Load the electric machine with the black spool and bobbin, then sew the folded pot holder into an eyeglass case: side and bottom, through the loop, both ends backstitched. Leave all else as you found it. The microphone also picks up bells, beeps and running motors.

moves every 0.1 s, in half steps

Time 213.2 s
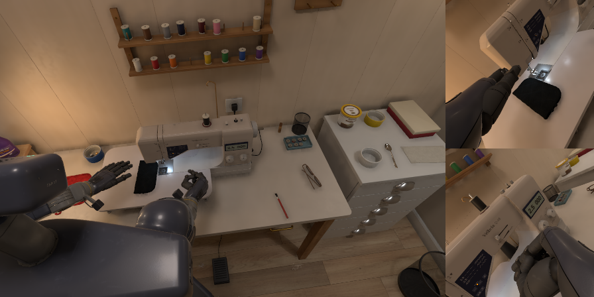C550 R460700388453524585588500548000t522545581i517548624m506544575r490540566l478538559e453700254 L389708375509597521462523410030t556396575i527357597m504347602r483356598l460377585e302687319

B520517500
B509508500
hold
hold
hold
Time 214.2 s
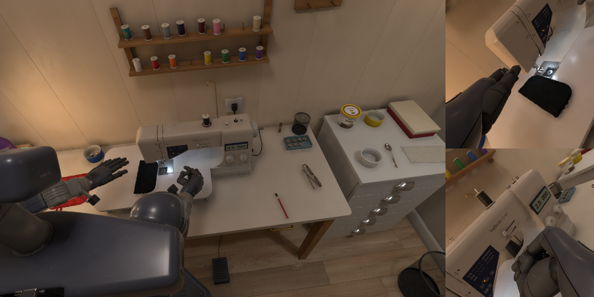C550 R455700392453524585588500548000t522545581i517548624m506544575r490540566l478538559e448700259 L384708380509597521462523410030t556396575i527357597m504347602r483356598l460377585e297687324

hold
Re510502501
hold
R500500500e512504501 L504502500
R495502506e505506507 L508512503500502502500
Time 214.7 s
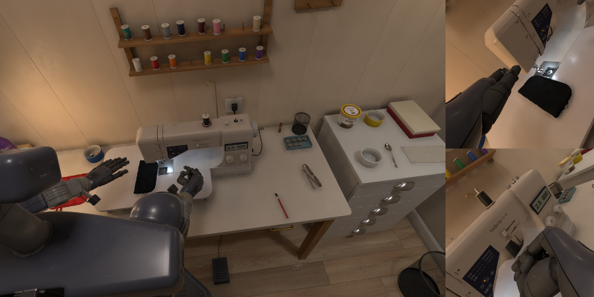C550 R455700392453524585588500548000t522545581i517548624m506544575r490540566l478538559e450701259 L384708380509597521462523410030t556396575i527357597m504347602r483356598l460377585e297687324

R491506509e495508512 L514520503500504502500
R487508511e487508513 L516524506500506502500
R485508511e485508512 L513526509500506504500
R483510512e484510514 L515528510500506504500
R480512514e488512517 L517532510498508502500
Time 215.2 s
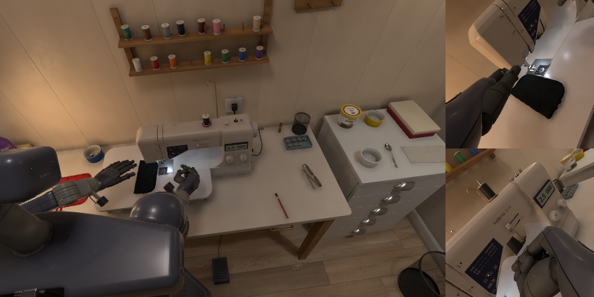C550 R450703396453524585588500548000t522545581i517548624m506544575r490540566l478538559e446703263 L388716383507598519456520413030t556396575i527357597m504347602r483356598l460377585e299688327

R480510516e494512517 L517536510498508502500
R480512518e498512520 L515538508500508504500
R480512518e498514520 L513538507500508504500
R478512518e500516520 L510538505500508504500
R480512516e500514520 L508536503500508504500
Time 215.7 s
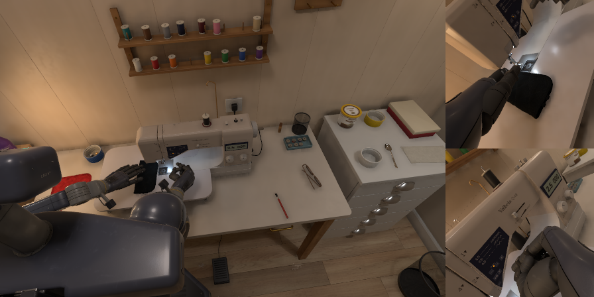C550 R445706402453524585588500548000t522545581i517548624m506544575r490540566l478538559e445707268 L392727385505598517448517416030t556396575i527357597m504347602r483356598l460377585e301690329

R482510514e500512518 L506534501498506504500
R485508512e502510516 L502532498500504502500
R489508513e502510516 L500528498500504500500
R489508509e501508514 L500524498
R491504507 L500518498
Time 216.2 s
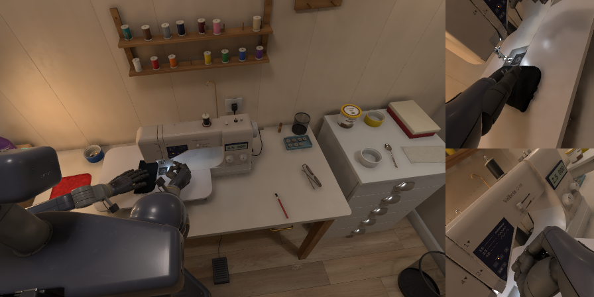C550 R441709405453524585588500548000t522545581i517548624m506544575r490540566l478538559e445710272 L392735385504599516445516418030t556396575i527357597m504347602r483356598l460377585e301691328

R496502504 L500508498
hold
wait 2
L502500498
L500502498
L500504498
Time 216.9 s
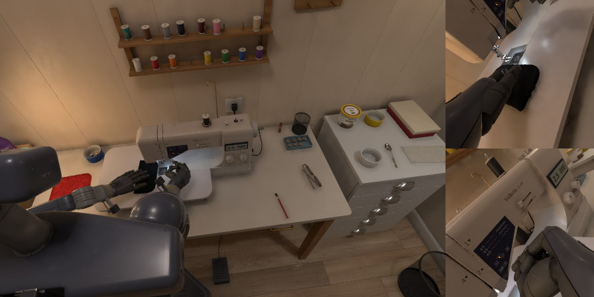C550 R440709406453524585588500548000t522545581i517548624m506544575r490540566l478538559e445710273 L392736385504599516445516418030t556396575i527357597m504347602r483356598l460377585e302692327

L500504500
L502504498
L502504498
L502504498
L502504498
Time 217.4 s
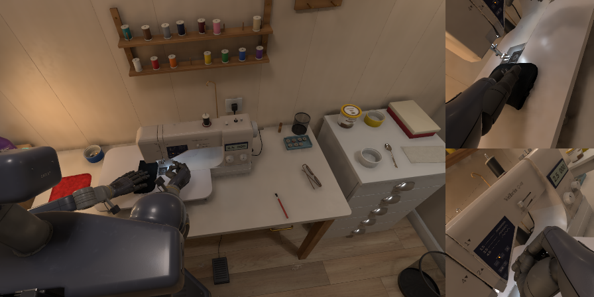C550 R440709406453524585588500548000t522545581i517548624m506544575r490540566l478538559e445710273 L392737385504599516445516418030t556396575i527357597m504347602r483356598l460377585e302692326

L500504498
L500504500
L500504500
L502504498500500502500
L502504498m501501501
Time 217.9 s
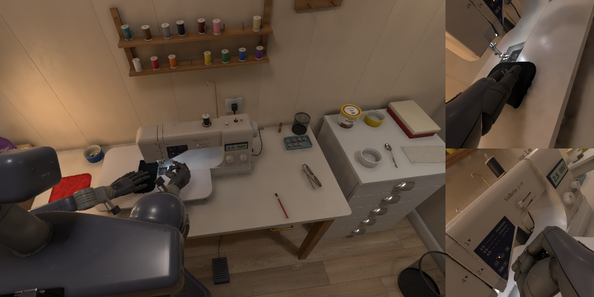C550 R440709406453524585588500548000t522545581i517548624m506544575r490540566l478538559e445710273 L392738385504599516445516418030t556396575i527357597m504346601r483356598l460377585e302693326

L500498498500500500500
L500498498m501503502
hold
Lm500502502
hold
hold
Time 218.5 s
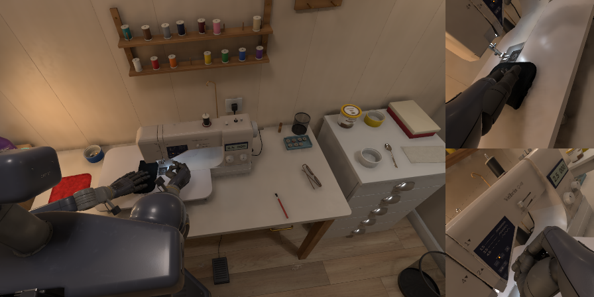C550 R440709406453524585588500548000t522545581i517548624m506544575r490540566l478538559e445710273 L392738385504598517445516418030t556396575i527356596m505346601r483355598l460377585e302693326

hold
hold
L500504498m500502503
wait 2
L502504498
L502504498498500502500
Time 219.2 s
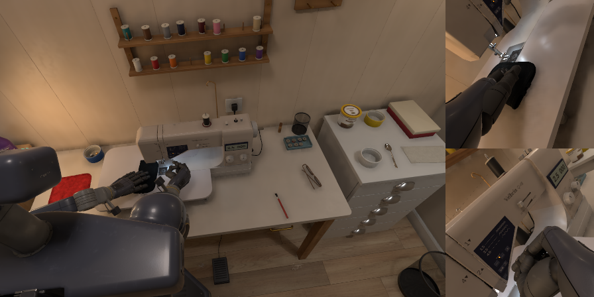C550 R440709406453524585588500548000t522545581i517548624m506544575r490540566l478538559e445710273 L392739385505598517445517418030t556396575i527356596m504346601r483355598l460377585e302693325

L504504498m500504504
L506504499
L508504499498498502500
L510504499m501504505
L510504499498498502500i500501501
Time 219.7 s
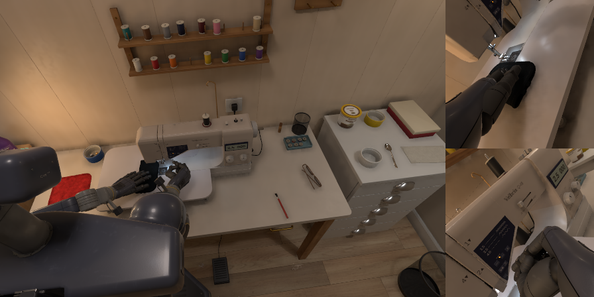C550 R440709406453524585588500548000t522545581i517548624m506544575r490540566l478538559e445710273 L394739386504598518446517418031t556396575i527356596m504346600r483355598l460377585e304695326

L510504499m501505506
L510506499
L510506499496498502500
L510504497
L510506497m501506506
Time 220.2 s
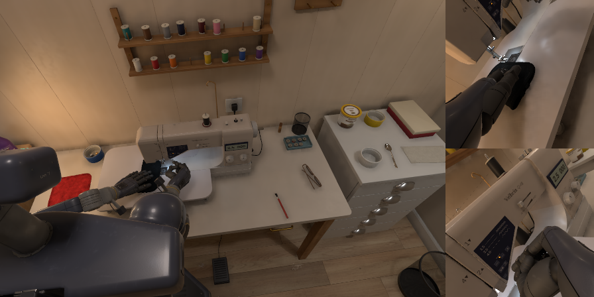C550 R440709406453524585588500548000t522545581i517548624m506544575r490540566l478538559e445710273 L396739386505598518448517417030t556396575i526357596m504346601r483355598l460377585e306697327

L510506499498498504500
L510506499
L510506497
L510504497496500502500i501500501m502506507
L510506497496498502500
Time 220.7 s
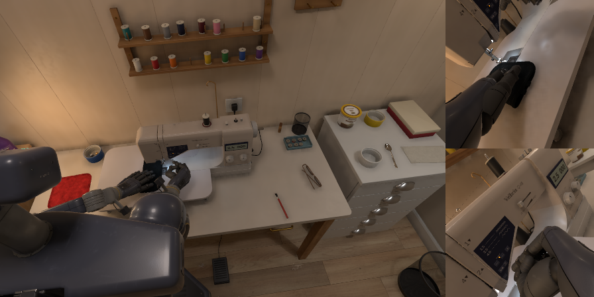C550 R440709406453524585588500548000t522545581i517548624m506544575r490540566l478538559e445710273 L399739386504598518449518416030t556396575i526356596m504346601r483355598l460377585e309698328

L510506497
L510504497i501500500
L510506499i500499499m502507507
L510506499496498504500
L510506497m502507507
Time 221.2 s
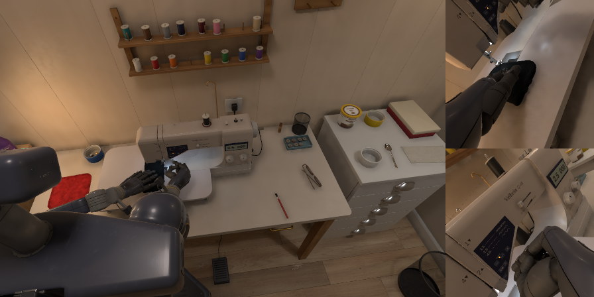C550 R440709406453524585588500548000t522545581i517548624m506544575r490540566l478538559e445710273 L401739386504598518450518415031t556396575i527355596m504346601r483355598l460377585e312700329

L508506497
L502506496496500502500i500500499
L500506498
Lm502507508
hold
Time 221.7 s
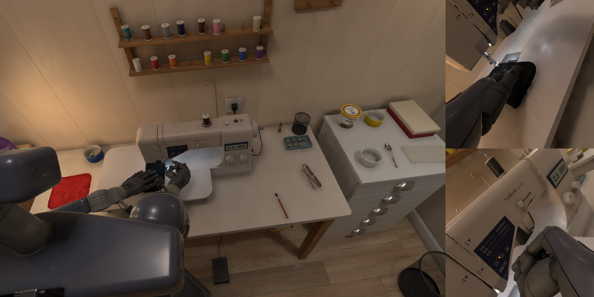C550 R440709406453524585588500548000t522545581i517548624m506544575r490540566l478538559e445710273 L403739386504598519451518415030t556396575i527357597m504347601r483355598l460377585e313701329

R502500502
R501500510
R501500512 Li500498497
R499502512
R499502512 Li499498496
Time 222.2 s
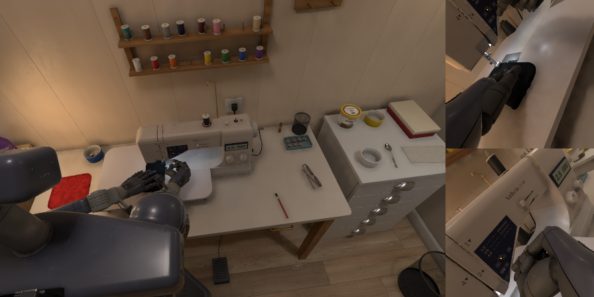C550 R440709408453524585587500548000t522545581i517548624m506544575r490540566l478538559e446712276 L403739386504598519451518415030t556396575i527357598m504347602r483355598l460377585e313701329

R499498514 Li499498496
R499498508 Li500498495
Li500497493
R500500498 Li500498496
Li500501502
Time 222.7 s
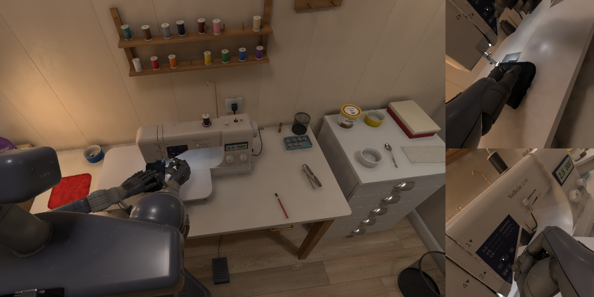C550 R440709410453524585588500548000t522545581i517548624m506544575r490540566l478538559e447713278 L403739386504598519451518415031t556396575i527354592m505346602r483355598l460377585e313701329

Li500500502m502507507
Li500502504
hold
R500500500 Li500502502
R500500502
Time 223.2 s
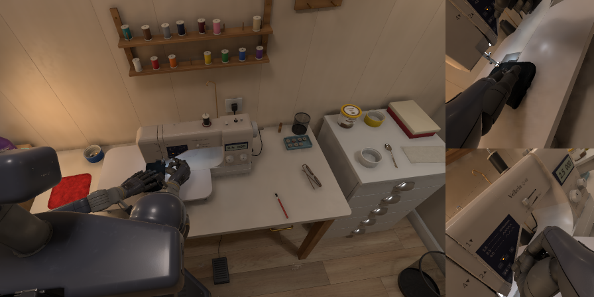C550 R440709410453524585588500548000t522545581i517548624m506544575r490540566l478538559e447713278 L403739386504598519451518415030t556396575i526356597m505346602r483355598l460377585e313701329

R502498502 Lm501507507
R502498502
hold
R500498502
Lm501507508
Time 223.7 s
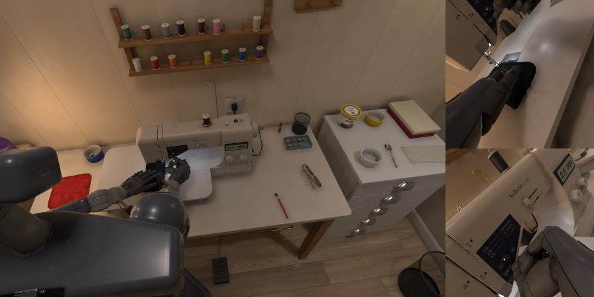C550 R440709411453524585588500548000t522545581i517548624m506544575r490540566l478538559e448714279 L403739386504598519451518415030t556396575i526356596m505346601r483355598l460377585e313701329

R500500502
R500500504
Ri500501500
R500498504
R500500498 L500500498500500500500
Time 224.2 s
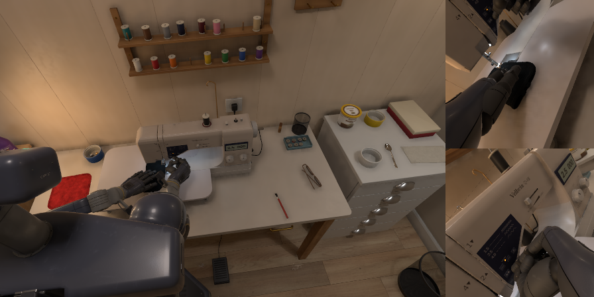C550 R440709412453524585588500548000t522545581i518546623m506544575r490540566l478538559e448714280 L403739386504598519451518415030t556396575i526356596m504346602r483355598l460377585e313701329

Ri499504502
Ri499505502 L500502498
hold
Ri500502501 Lm501505505
R502498500
R502498496 L500500498m500505504
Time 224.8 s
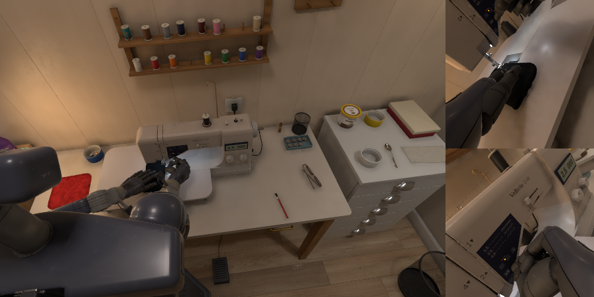C550 R439709412453524585588500548000t522545581i518547624m506544575r490540566l478538559e448714280 L403739386505598520451519415029t556396575i526356596m505348604r483355598l460377585e313701328

R501498490 L500494496m500504504
R497498488 L500488496
R491500491 L502486498m500502502
R484500494i500499500 L500486500
R484500496 L494486499m500496496
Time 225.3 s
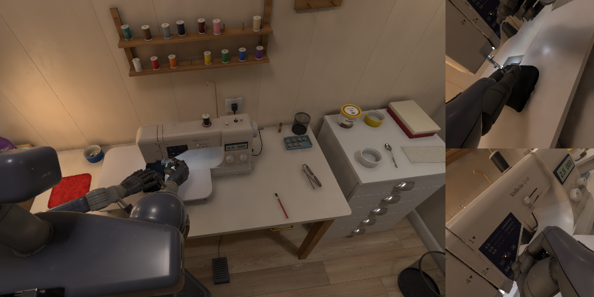C550 R438709410453524585588500548000t522545581i517549625m506544575r490540566l478538559e446713278 L403736386504598518451518415027t556396575i526356596m505351607r483355598l460377585e313700330

R488500497 L490488497m500495495
L492488497
L494490497
hold
hold
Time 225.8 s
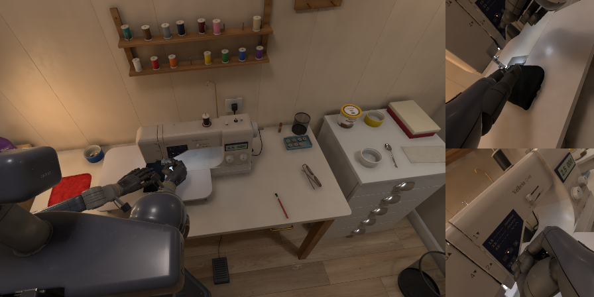C550 R436709410453524585588500548000t522545581i517548625m506544575r490540566l478538559e446713277 L401733386504598518451518415030t556396575i526356596m505347602r483355598l460377585e311699330

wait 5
R500500500
hold
R500498502
R500498502
hold
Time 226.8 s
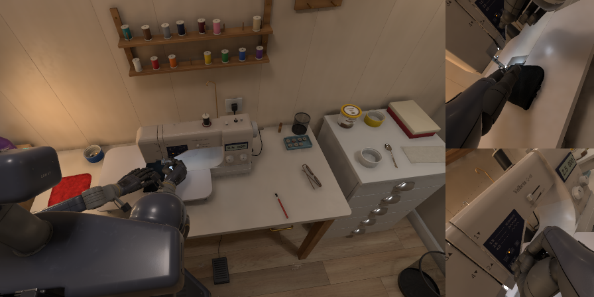C550 R436709410453524585588500548000t522545581i517548625m506544575r490540566l478538559e446713278 L401733386504598518451518415030t556396575i526356596m505347602r483355598l460377585e311699330

R500500500
R500500502
R502500502
R502500502
hold
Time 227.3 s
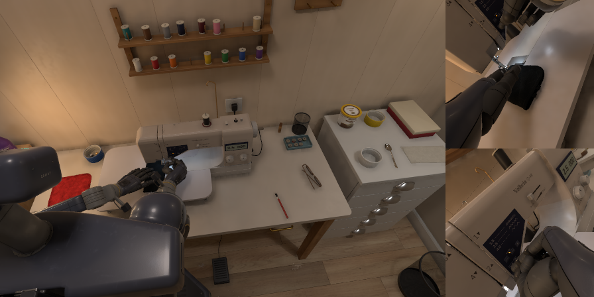C550 R436709411453524585588500548000t522545581i518547624m506544575r490540566l478538559e446714279 L401733386504598518451518415030t556396575i526356596m505347602r483355598l460377585e311699330

R500500502
R500500504
L500500500
R500498498
L500498498
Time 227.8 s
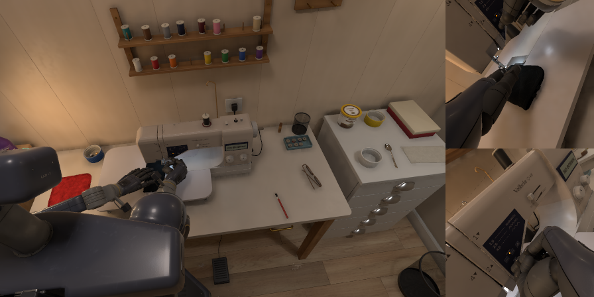C550 R436709411453524585588500548000t522545581i518546624m506544575r490540566l478538559e447714280 L401734386504598518451518415030t556396575i526356596m505347602r483355598l460377585e311699330

Ri499502501
hold
R500500498i499503501
hold
R500500496i499503501
R501500492i499503501
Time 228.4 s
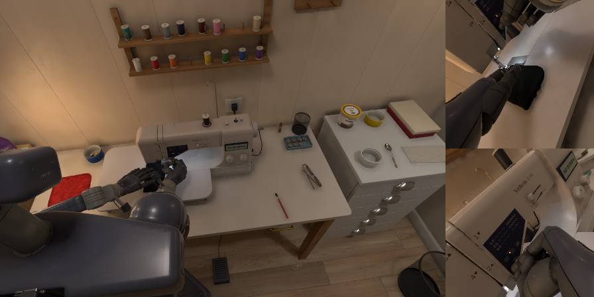C550 R436709411453524585587500548000t522544580i517547624m506544575r490540566l478538559e446714279 L401733386504598518451518415030t556396575i526356596m505347602r483355598l460377585e311699330

R501500492i499503501
Ri500501500
Ri500499500
hold
Ri500499500
hold
R500498502
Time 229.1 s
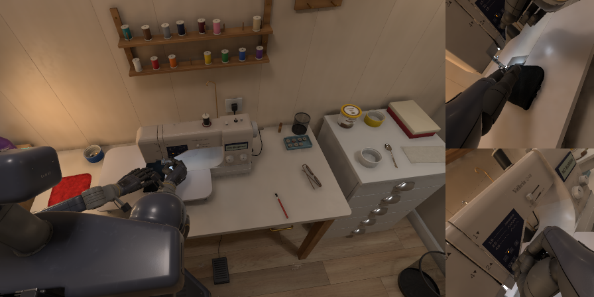C550 R436709410453524585588500548000t522544580i517549625m506544575r490540566l478538559e446713278 L401733386504598518451518415030t556396575i526356596m505347602r483355598l460377585e311699330

R499498506
R501500506
hold
R500500498
R501500490 L500500500
